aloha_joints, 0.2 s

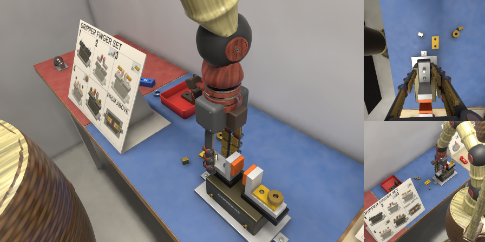R joints 34 19 44 97 0 21 71, 426 -268 114, 0 0 -100, 96 -27 0, 47. Torso joints 407. Camera 100 -436 554, 58 47 -66, 57 -82 -9
[0.598, 0.330, 0.760, 1.691, 0.008, 0.362, 1.240, 0.35, 0.407]

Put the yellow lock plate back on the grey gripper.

[0.598, 0.293, 0.746, 1.713, 0.008, 0.391, 1.241, 0.35, 0.407]
